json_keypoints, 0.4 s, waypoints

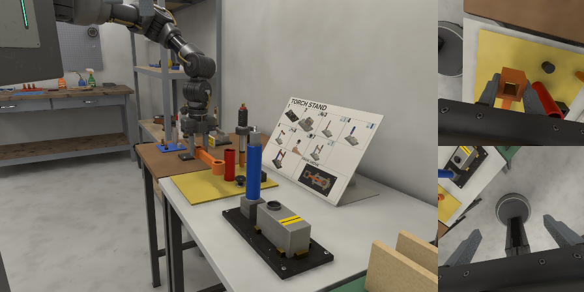R 382 -52 497, 0 0 -100, 0 -100 0, 110. L 380 497 104, 0 0 -100, 86 50 0, 38. Camera 533 -469 432, -8 95 -30, 100 9 0
{"right": {"points": [382.4, -52.1, 617.3, 382.4, 12.9, 497.3, 382.4, -117.1, 497.3]}, "left": {"points": [379.4, 497.1, 224.0, 404.7, 512.1, 104.1, 354.7, 482.9, 103.9]}}

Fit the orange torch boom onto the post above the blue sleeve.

{"right": {"points": [383.2, -53.1, 616.7, 383.2, 12.0, 496.8, 383.0, -118.0, 496.7]}, "left": {"points": [406.3, 372.2, 333.0, 426.8, 384.2, 213.0, 385.6, 359.9, 213.1]}}
